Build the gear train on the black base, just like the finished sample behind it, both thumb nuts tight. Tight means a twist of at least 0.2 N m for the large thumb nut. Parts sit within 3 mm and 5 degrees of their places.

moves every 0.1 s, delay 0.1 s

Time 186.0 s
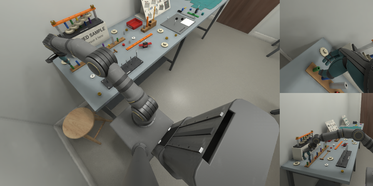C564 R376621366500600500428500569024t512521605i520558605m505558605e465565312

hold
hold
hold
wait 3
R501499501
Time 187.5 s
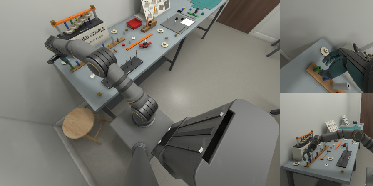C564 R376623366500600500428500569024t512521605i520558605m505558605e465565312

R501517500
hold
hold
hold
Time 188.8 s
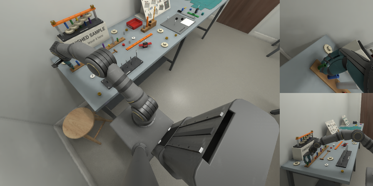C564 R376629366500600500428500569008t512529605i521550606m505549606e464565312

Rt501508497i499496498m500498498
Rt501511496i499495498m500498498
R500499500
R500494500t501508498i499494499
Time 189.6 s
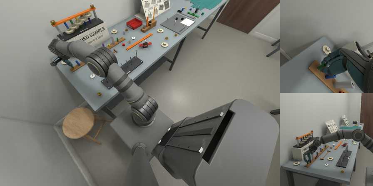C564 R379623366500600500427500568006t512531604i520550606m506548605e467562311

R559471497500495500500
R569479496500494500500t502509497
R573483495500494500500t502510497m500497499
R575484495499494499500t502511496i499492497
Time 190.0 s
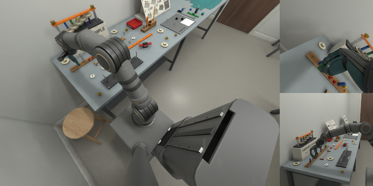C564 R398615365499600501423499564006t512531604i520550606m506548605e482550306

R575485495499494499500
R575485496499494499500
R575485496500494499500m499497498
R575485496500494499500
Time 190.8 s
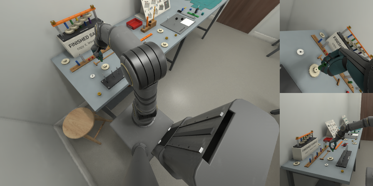C564 R443606362500600500416500554004t511532604i521550606m505547604e502541283

R573485496499493500500
R566495497499494500500
R555506497500495500500
R537513498
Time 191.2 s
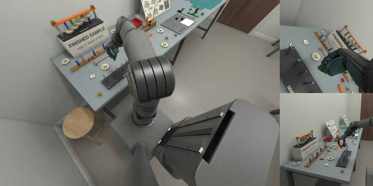C564 R464603361499600500412499548004t512532604i521550606m505547605e505541276

R521514499t503509497m500500499
R508511500499499499500t503507498m500501500
hold
hold
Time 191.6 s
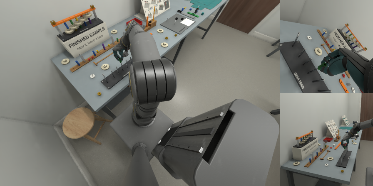C564 R469607360500600500411500546005t512531604i521550606m505548604e505541276

hold
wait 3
Rt503508498m500499500
R499500501
Rt503509497
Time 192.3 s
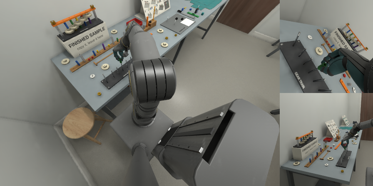C564 R469607360500600500411500546005t512531604i521550606m505548605e505541276

hold
Ri497491497
hold
hold
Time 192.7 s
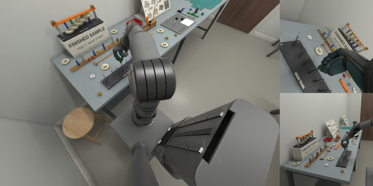C564 R469607361500600500411500546005t512531604i520550606m505547605e505541276

hold
hold
hold
R501501501500500502500
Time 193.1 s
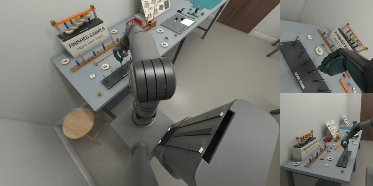C564 R469607361500600500411500546005t512531604i520551606m505547605e505541276

R502503502499500506500
R503505502499500508500
R503506502
R501506501
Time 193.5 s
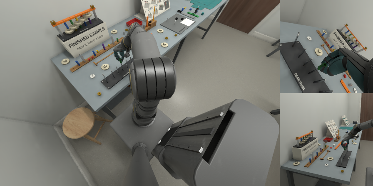C564 R469608361494600499412495546005t512531604i520551606m505547605e505541277

R500506501
R500506500
R500506501t501509497
R500505501
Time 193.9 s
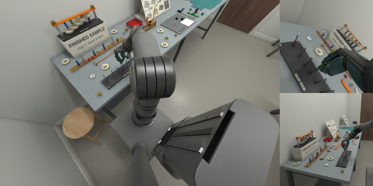C564 R469610361493600499412494546005t512531604i520551606m505547605e505541278

hold
hold
Rt502506498i499492497m501501500
hold
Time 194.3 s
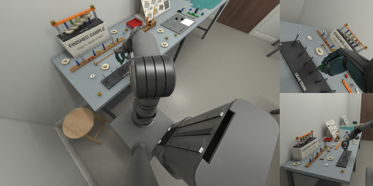C564 R469611361493600499412494546005t511531604i520550606m505548605e505541278

R500500500
Rt503507498
R500509500
R500525501
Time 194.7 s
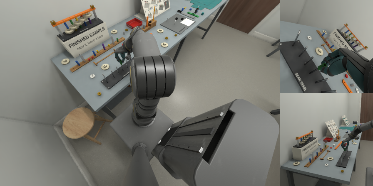C564 R469611361493600499412494546006t511531604i520550605m506548605e505541278

R500540501
R500549501
R500543500
R500531500
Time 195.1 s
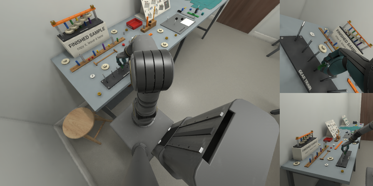C564 R469624361493600499412494546006t512531604i520550605m506548605e505541284

R500518500
hold
hold
hold
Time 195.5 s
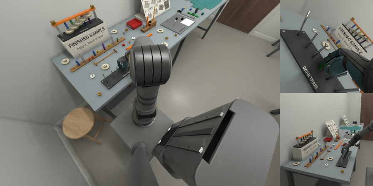C564 R469628361493600499412494546006t512531604i520550605m506548605e505541286

hold
R500499501t502506498i499495498
Rt501502499i500498499
R500498501t500499500i500501500
R500496500t500498500i500501500m500502500
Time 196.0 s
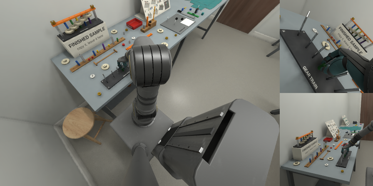C564 R469628361493600499412494546006t512530604i520550605m506549605e505541286

R500487500t500498500i499502500m500503500
R500474500t500497500i500502500m500504500
R499458501t500494500i500505500m500506500
R497447501t501493500i500505500m500506500
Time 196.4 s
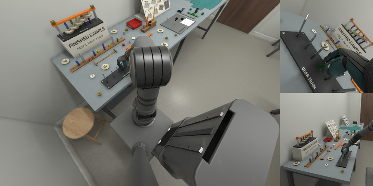C564 R469624361493600499412494546012t511527604i520553606m506552605e505541283

R484447503499502499500
R468455506499504499500
R449471509499505498500
R435487511500506499500
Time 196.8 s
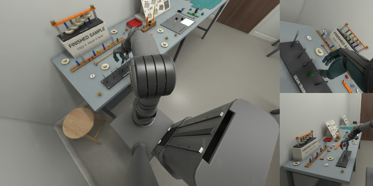C564 R464608362494600499413495548023t512521604i520557605m506557605e505541279

R427498512500507499500
R423504512501507499500
R422505512501507499500
R422506512501506499500
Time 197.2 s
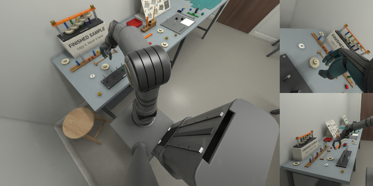C564 R443607365496600498416498554023t512521604i520557606m506557605e501542288

R421506513501506500500
R421507513501506500500e471515545
R421507513501507500500
R422507513501507499500
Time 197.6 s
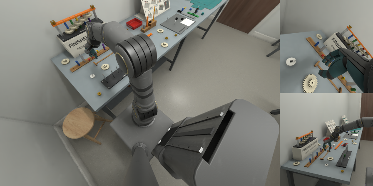C564 R419609369498600499420499560023t512521604i520557606m506557605e493545302

R422507512501507499500
R424509512501507499500
R432517511501507499500
R445524509501506499500
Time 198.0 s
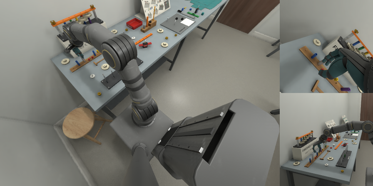C564 R396611373499600499424500565023t512521604i520557606m506557605e477555312

R464526506
R481522503
hold
R498507501
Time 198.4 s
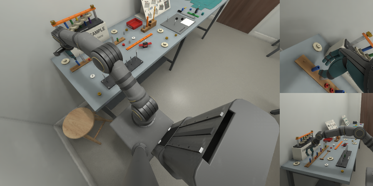C564 R385618374500600499427501569023t512521604i520557606m506557605e469562314

hold
hold
hold
hold
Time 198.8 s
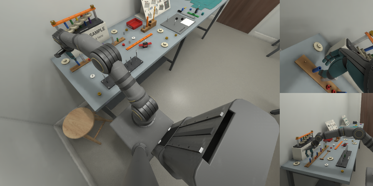C564 R384619375500600500427500569023t512521604i520557606m506557605e469563314

hold
hold
R501499500
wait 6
R501509500
R501519500
R501526500500501500500
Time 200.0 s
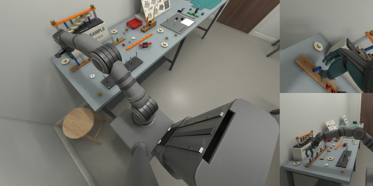C564 R384621375500600500427500569023t512521604i520557606m506557605e469563314

R501527500
R501520500
hold
R501504501
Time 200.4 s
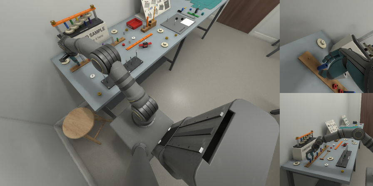C564 R385628374500600500428500569023t512521604i520557606m506557605e468563315

hold
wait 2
Rt500505501i500494500m500496501
hold
Rt500505500i500494500m500495500
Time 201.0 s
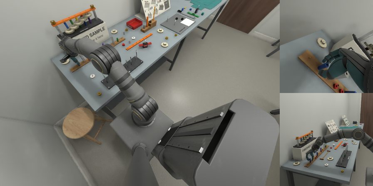C564 R385628375500600500428500569020t512523605i520555606m506556605e468564315

Rt500507500i500494500m500494500
Rt500506500i500494500m500494500
Rt500506500i500494500m500495500
Rt500503499i499498499m500498499
